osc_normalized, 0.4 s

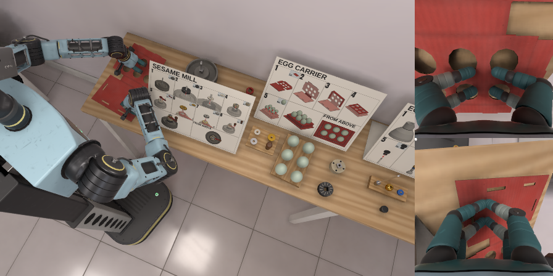R 350 89 15, -5 42 -90, -12 90 43, 0, tips 19 -1 129, 19 8 131, -19 7 130, -19 -3 128. L 518 219 16, 26 4 -97, -14 99 1, 21, tips 19 18 110, 19 -20 109, -19 -18 109, -19 17 109. Base. Camera 116 -529 1235, 26 20 -95, 62 -78 0

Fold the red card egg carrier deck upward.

[0.000, 0.000, 0.000, 0.000, 0.000, 0.000, 1.00, 0.000, 0.000, 0.000, 0.000, 0.000, 0.000, 0.000, 0.000, 0.000, 0.000, 0.000, 0.000, -0.012, -0.003, 0.029, 0.012, -0.080, -0.001, 0.89, 0.000, -0.011, -0.011, 0.000, 0.010, -0.005, 0.000, 0.016, -0.008, 0.000, -0.016, -0.022, 0.000, 0.000, 0.000]
